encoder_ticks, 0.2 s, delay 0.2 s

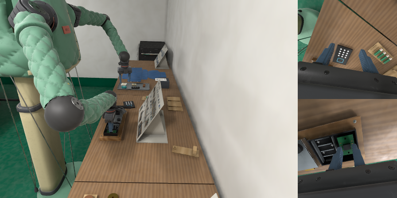R joints 49 51 -102 128 -140 74 -93, 394 -166 61, 0 0 -100, 0 -100 0, 25. L joints 70 80 -112 133 -125 63 -7, 420 396 171, 0 -1 -100, 94 34 0, 64. Torso joints 932. Base. Camera 604 -1182 745, 1 91 -42, 100 0 3
2602,2627,884,3502,458,2894,990,25,2840,2957,770,3565,628,2765,1965,64,932,0,0,2048

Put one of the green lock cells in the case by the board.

2640,2715,896,3568,499,2897,950,60,2833,2851,802,3415,695,2737,2197,64,932,0,0,2048
